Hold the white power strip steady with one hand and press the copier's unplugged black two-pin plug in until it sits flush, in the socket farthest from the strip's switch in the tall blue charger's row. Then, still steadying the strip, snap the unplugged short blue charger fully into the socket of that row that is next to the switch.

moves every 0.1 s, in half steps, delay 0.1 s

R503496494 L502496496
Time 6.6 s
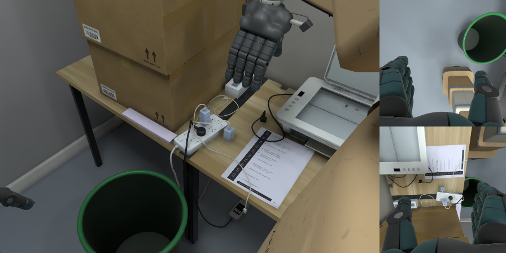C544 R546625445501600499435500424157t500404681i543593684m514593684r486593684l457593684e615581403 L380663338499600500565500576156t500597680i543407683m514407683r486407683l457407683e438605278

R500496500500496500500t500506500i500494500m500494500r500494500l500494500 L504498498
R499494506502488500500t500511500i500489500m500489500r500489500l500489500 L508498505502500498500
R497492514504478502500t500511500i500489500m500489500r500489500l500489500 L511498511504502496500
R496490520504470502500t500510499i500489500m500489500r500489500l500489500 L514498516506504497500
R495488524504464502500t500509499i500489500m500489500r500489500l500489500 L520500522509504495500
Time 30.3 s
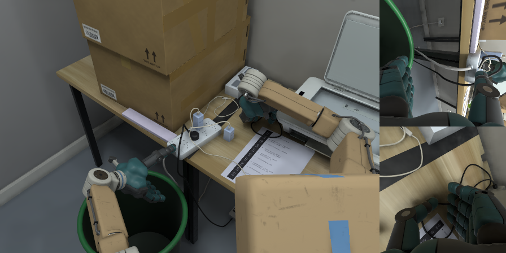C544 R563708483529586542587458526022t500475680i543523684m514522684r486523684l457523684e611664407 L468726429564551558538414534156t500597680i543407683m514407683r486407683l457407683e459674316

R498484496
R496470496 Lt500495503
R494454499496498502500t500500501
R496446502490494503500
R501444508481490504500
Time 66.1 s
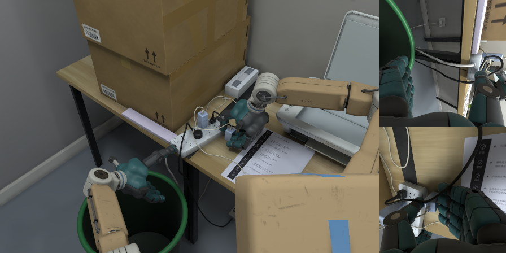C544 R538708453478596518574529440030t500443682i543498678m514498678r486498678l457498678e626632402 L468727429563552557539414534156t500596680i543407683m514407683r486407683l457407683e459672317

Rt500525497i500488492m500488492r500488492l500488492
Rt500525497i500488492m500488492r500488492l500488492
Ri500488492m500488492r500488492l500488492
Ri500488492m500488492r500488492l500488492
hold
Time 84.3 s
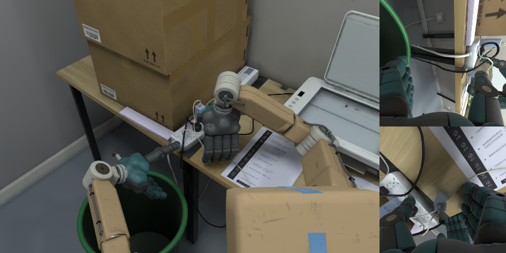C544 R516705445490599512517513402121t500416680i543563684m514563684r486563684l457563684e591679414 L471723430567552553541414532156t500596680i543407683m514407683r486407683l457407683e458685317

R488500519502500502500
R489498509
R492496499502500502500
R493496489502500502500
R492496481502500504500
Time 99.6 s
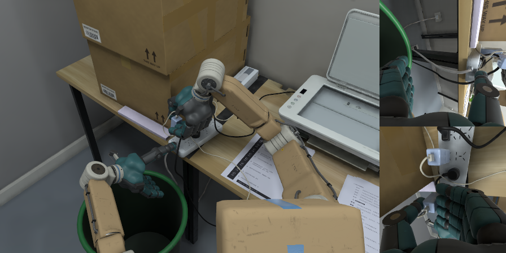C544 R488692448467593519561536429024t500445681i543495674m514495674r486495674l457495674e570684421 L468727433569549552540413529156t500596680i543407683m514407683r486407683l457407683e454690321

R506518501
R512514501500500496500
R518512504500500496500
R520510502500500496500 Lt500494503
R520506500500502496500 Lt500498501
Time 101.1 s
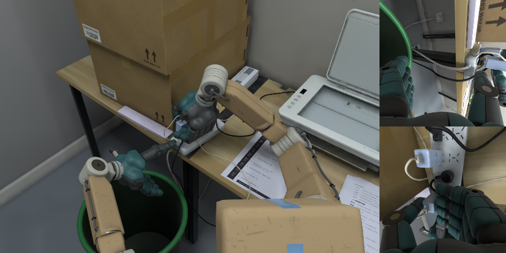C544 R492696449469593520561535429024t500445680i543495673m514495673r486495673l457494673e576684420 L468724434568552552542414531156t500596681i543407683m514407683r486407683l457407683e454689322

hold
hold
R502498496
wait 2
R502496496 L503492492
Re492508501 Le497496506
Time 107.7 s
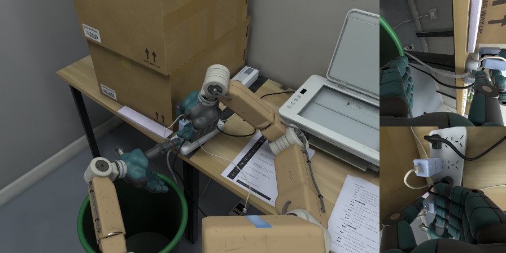C544 R495698452471594520562534429024t500445680i543495673m514495673r486495673l457494673e576690426 L472727439574545550538411524156t500597680i543407683m514407683r486407683l457407683e451704328

R502510502
hold
hold
hold
R500506504
R500510504
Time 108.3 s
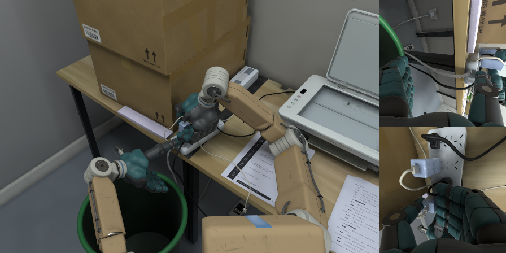C544 R495700452471594520562534429024t500445680i543495673m514495673r486495673l457494673e576690426 L472727439574545550538411524156t500597680i543407683m514407683r486407683l457407683e451704328

R500512504
R502512502
R502512502
R500516504
R500518504
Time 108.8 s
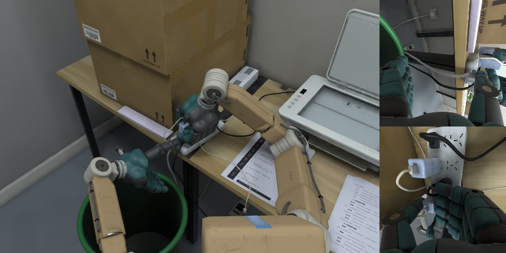C544 R495701452471593521562535430024t500444680i543494673m514494673r486494673l457494673e577691426 L472727439573545550538411525156t500596680i543407683m514407683r486407683l457407683e451704328

R500520504
R500522504
R499522506
R499522506
hold
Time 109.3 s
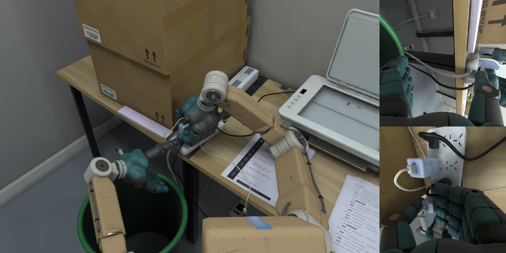C544 R495702452472593523562536430024t500443680i543493671m514493671r486493671l457493671e576692426 L472727439573546550538411525156t500596680i543407683m514407683r486407683l457407683e451704328

hold
R499512506
R499504506
R499498506
R502494504 L499520492
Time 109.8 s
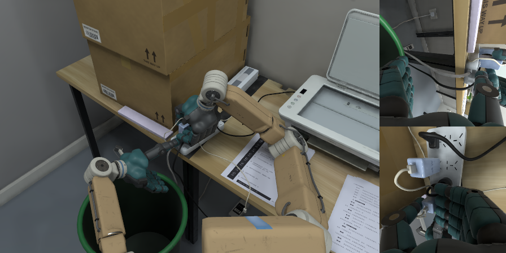C544 R495702452472594522562535430024t500443680i543493672m514493672r486493672l457493672e576692426 L472727439574545550538411525156t500597680i543407683m514407683r486407683l457407683e451704328

R502490504 Lt500475509
R502490504
hold
R502496502
hold
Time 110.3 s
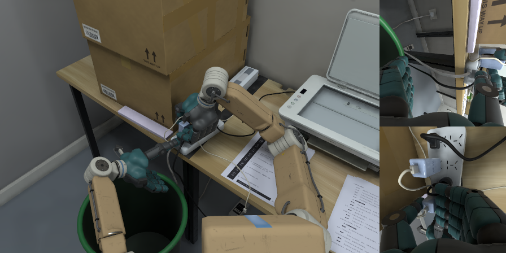C544 R495700452471594520562534429024t500444680i543493672m514493672r486493672l457493672e576691426 L472727439574545550538411524156t500596680i543407683m514407683r486407683l457407683e451704328

hold
R498500500
hold
R498504500 Lt500476508
R498508500
R500510500
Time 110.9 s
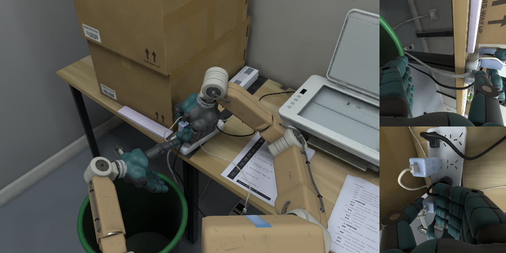C544 R494700452471594520562534429024t500444680i543493672m514493672r486493672l457493672e575691426 L472727439573545550538411524156t500596681i543407683m514407683r486407683l457407683e451704328

R500510500 L499522492
R500512500
R500514502498500500500
R500518502
R500520502 Lt500477508
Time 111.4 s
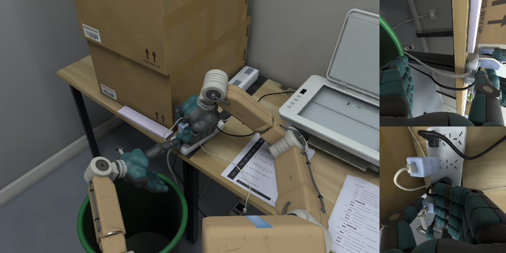C544 R494701452471593521562535430024t500444680i543493672m514493672r486493672l457493672e576692426 L472727439573545550538411524156t500596680i543407683m514407683r486407683l457407683e451704328

R500524502
R500526502 Lt500477509
R500526502
Lt500477509
hold
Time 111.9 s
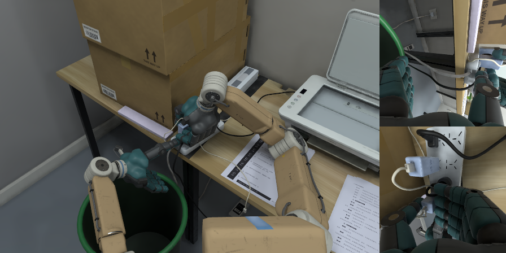C544 R494702452472593523561536430024t500442680i543491670m514491670r486491670l457491670e576693426 L472727439573546550538411525156t500597680i543407683m514407683r486407683l457407683e451703328

hold
R500514502
R500506502
R500498502 Lt500475509
R500494502
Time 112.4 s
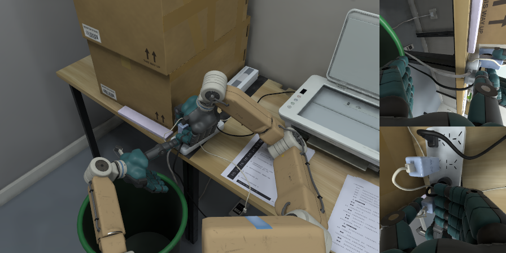C544 R494702452472594521562534429024t500442680i543492671m514492671r486492671l457491671e575692426 L471727439574545550538411524156t500597680i543407683m514407683r486407683l457407683e451704328

R500490502
R500490500
R500490500m500491494r500491494
Lt500476508
R500500502
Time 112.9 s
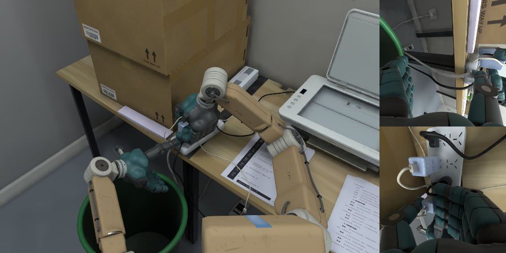C544 R494700452472594520562534429024t500443680i543492672m514492672r486492672l457492672e575691426 L472727439574545550538411524156t500596681i543407683m514407683r486407683l457407683e451704328

hold
hold
R500494500
R500488500500500502500
R500482500 Lt500477508
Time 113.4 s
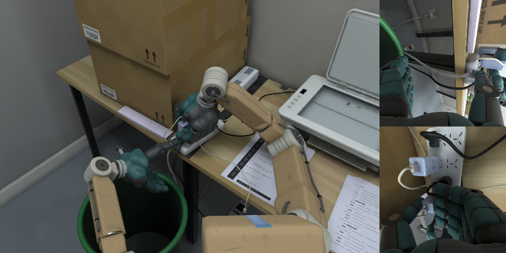C544 R494699452471594520562534429024t500443680i543492672m514492672r486492672l457492672e575691426 L472727439574545550538411524156t500596680i543407683m514407683r486407683l457407683e451704328

R502482500502500502500
hold
R500492500
hold
hold
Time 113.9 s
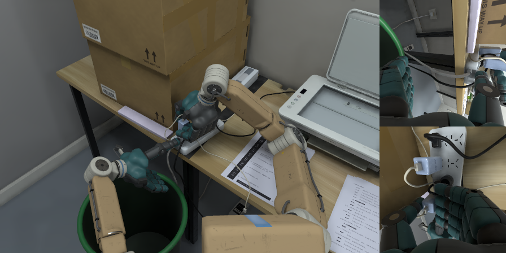C544 R494697452470593520562535429024t500443680i543493672m514493672r486493672l457493672e575689427 L472727439574545550539411524156t500596680i543407683m514407683r486407683l457407683e451704328

R500502500
R500508498502500500500
R500510498504500500500
R500510500504500498500
R500510500
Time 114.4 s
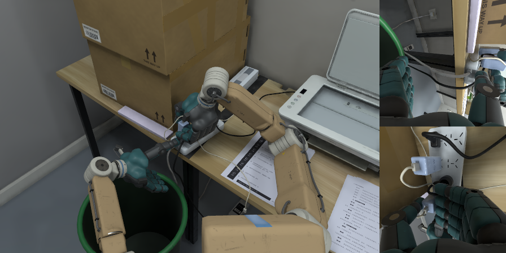C544 R494699452471593522562536430024t500443680i543493672m514493672r486493672l457492672e576690426 L472727439574545550538411524156t500596680i543407683m514407683r486407683l457407683e451704328

R500512500502500498500 Lt500477509
R500512500
R498514498500500498500
R500514500
R500516500
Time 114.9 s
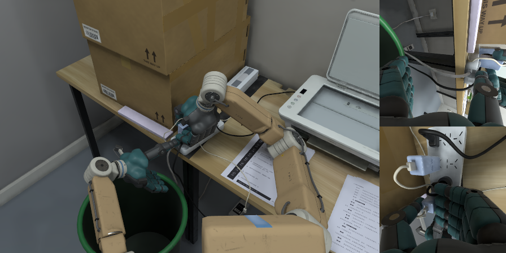C544 R494702452472593523562536430023t500443680i543492672m514492672r486492672l457492672e575692426 L471727439574545550538411524156t500597680i543407683m514407683r486407683l457407683e451704328

R500520500498500498500
R500524500
R498528500
R498532500 Lt500476508
hold
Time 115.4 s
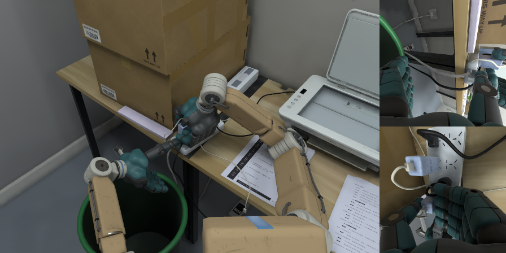C544 R494702452472593525562537431024t500441680i543491670m514491670r486491670l457491670e575693426 L472727439573545550538411525156t500597680i543407683m514407683r486407683l457407683e451703328

hold
hold
R498520502
R500510502
R500504500
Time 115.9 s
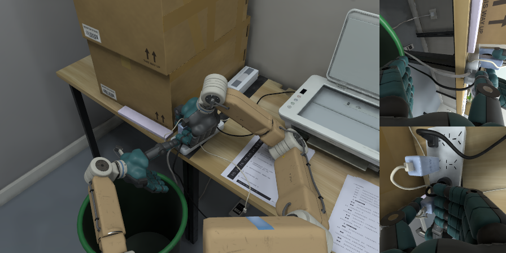C544 R494702452472593524562537431024t500441680i543490670m514490670r486490670l457490670e575693426 L472727439574545550538411525156t500597680i543407683m514407683r486407683l457407683e451703328

R500498500496500500500
R500496500
R500494500
hold
Lt500475509
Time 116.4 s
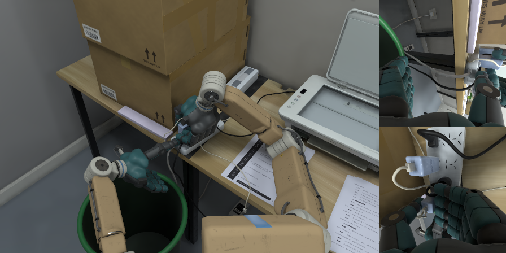C544 R494702452473594522562535430024t500442680i543491671m514491671r486491671l457491671e574693426 L472727439574545550539411524156t500597680i543407683m514407683r486407683l457407683e451704328

L499520490
hold
Rt500499501i500505505m500505505r500505505l500505505
Rt500487499i500507505m500507505r500507505l500507505
Rt500482499i500508506m500508506r500508506l500508506
Rt500480497i500509506m500509506r500509506l500509506 Lt500476509
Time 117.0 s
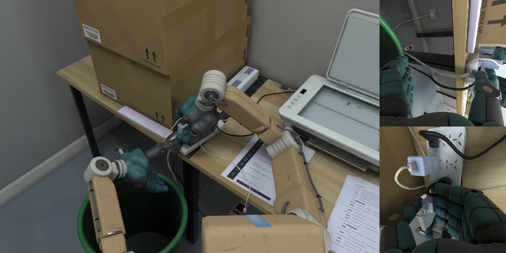C544 R494701452473594523562535430032t500437680i543494674m514494673r486494674l457494674e574692426 L472727439574545550539411524156t500596680i543407683m514407683r486407683l457407683e451704328

Rt500493499i500509505m500509505r500509505l500508505
Rt500504500m500508505r500508505
Rt500511500i500507504m500507504r500507504
Rt500517500i500505503m500505503r500505503l500505503
Rt500509500i500503501m500503501r500503501l500502501
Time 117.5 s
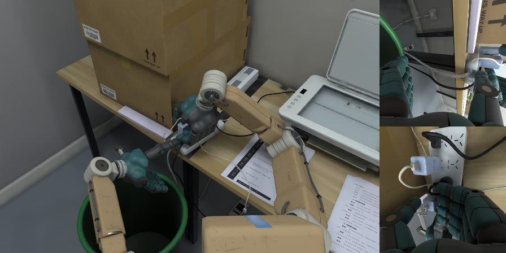C544 R494700452472593524562536431038t500433680i543497676m514497676r486497676l457497676e574692426 L471727439574545550538411524156t500597680i543407683m514407683r486407683l457407683e451704328

R500510498t500501500i500501500m500501500r500501500l500501500
Rt500496500i500499499m500500499r500499499l500498499
Rt500493500i500498499m500498499r500498499l500497498
Rt500492501i500498500m500498500r500498500l500497499
Rt500496501i500498501l500498500
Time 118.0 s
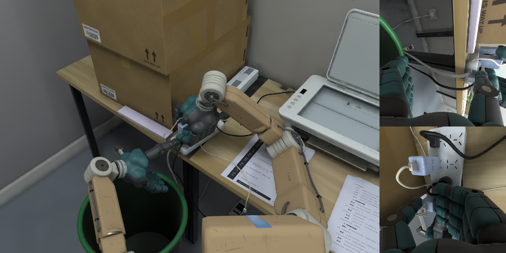C544 R494701452473593524562536430034t500434680i543494673m514494673r486494673l457494673e574692426 L472727439574545550538411524156t500597680i543407683m514407683r486407683l457407683e451704328

R500502500t500501500i500500502m500501502r500501502l500500501
R500496500500500504500i500503503m500504503r500503503l500502502
R502488498503500506500i500505504m500506504r500506504l500504503
R502480498505500509500t500502500i500507504m500508504r500507504l500506503 Lt500475509
R502472496503498508500i500505502m500505502r500505502l500504501
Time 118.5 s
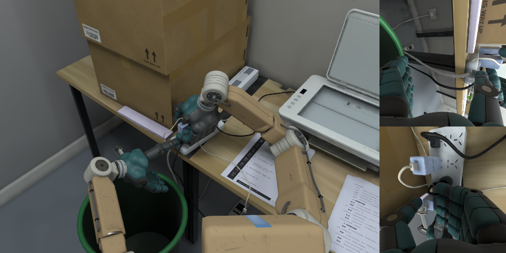C544 R494699452470592525561539431035t500434680i543495676m514495676r486495676l457495676e577691426 L471727439574545550538411524156t500597680i543407683m514407683r486407683l457407683e451704328

R504462496503498508500t500502500i500501499m500502499r500501499l500501499 L499508490
R505450494503500508500i500499497m500499497r500499497l500499497 L497494490
R507438489 L495482487
R512436483502500504500 L490476485495498506500t500480507
R519436474502500504500 L475472473496496504500t500485505
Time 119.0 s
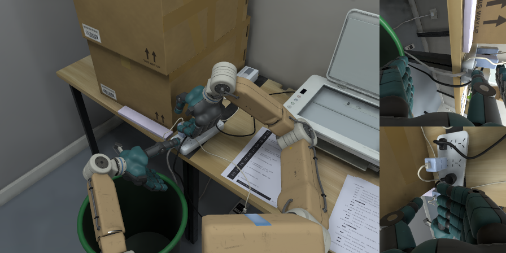C544 R496688451464589527559544432036t500436680i543497674m514497674r486497674l457497674e581682426 L471724439573547550540412526154t500586685i543407683m514407683r486407683l457407683e451704328

R528438465 L460468458498496504500t500491503
R537446456 L450468442498496504500t500504498
R543458452498500500500 L442474436498496504500t500516494
R539472456 L446484440498498502500t500519493
R532484463496498498500 L455490451
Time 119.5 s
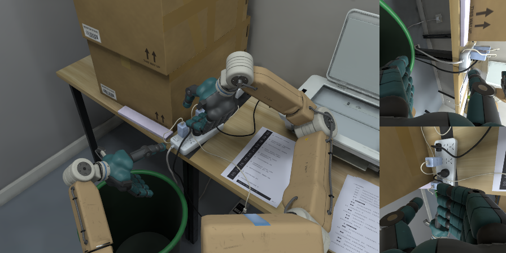C544 R505673440463589528558546432036t500436680i543497674m514497674r486497674l457497674e596663421 L457717425568552552542414530154t500587685i543407683m514407683r486407683l457407683e443713320

R521494476 L475496471500500500500t500510496
hold
R504500498500500500500 L500498496
hold
hold
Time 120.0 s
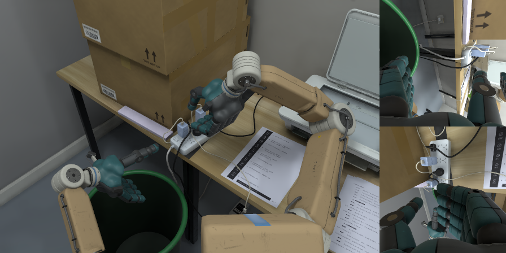C544 R507673437464589527559544432036t500436680i543497674m514497674r486497674l457497674e600658417 L453717422568552552542414530156t500596681i543407683m514407683r486407683l457407683e441714318

hold
hold
hold
hold
hold
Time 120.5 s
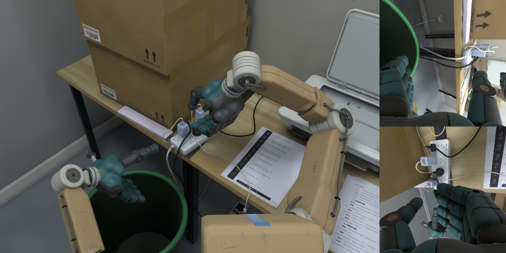C544 R507673437464589527559544432036t500436680i543497674m514497674r486497674l457497674e600658417 L453717422568552552542414530156t500596681i543407683m514407683r486407683l457407683e441714318

hold
